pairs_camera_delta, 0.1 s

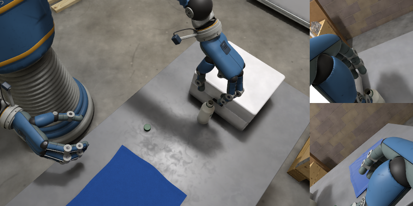R -280 107 929, 87 -4 48, 29 84 -46, 88, tips 27 18 198, 37 131 200, 7 132 200, -22 133 194. L 213 -41 930, -8 60 80, -83 -49 27, 60, tips 27 -32 198, 42 -117 199, 11 -118 199, -18 -65 107. Camera 993, 5 -51 -86

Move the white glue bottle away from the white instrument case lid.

R: position x=+7 y=+4 z=+13 rotation rx=-0.2 ry=+0.3 rz=-1.2 grip=+1 thumb thumb_x=+0 thumb_y=+0 thumb_z=+0 index index_x=+0 index_y=+0 index_z=+0 middle middle_x=+0 middle_y=-1 middle_z=+0 ring ring_x=+0 ring_y=+0 ring_z=+0 | L: position x=+3 y=+16 z=+16 rotation rx=+3.2 ry=+6.0 rz=+6.5 grip=-1 thumb thumb_x=+0 thumb_y=+0 thumb_z=+0 index index_x=+0 index_y=+0 index_z=+0 ring ring_x=+0 ring_y=+0 ring_z=+0
